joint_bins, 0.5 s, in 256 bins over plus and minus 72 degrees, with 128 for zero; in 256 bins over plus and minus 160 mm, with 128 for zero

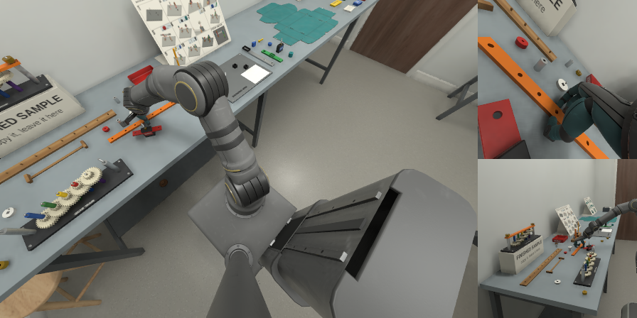R joints 16 32 30 95 -53 25 50, 599 64 -2, 2 0 -100, 100 -5 2, 11, tips 14 22 91, 14 54 92, 5 37 63. Torso joints 420. Base. Camera -17 114 551, 31 -32 -90, -72 -69 0

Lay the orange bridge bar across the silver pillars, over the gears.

131 124 133 126 134 133 122 0 128 133 126 129 124 126 128 128 124 128 128 128 128
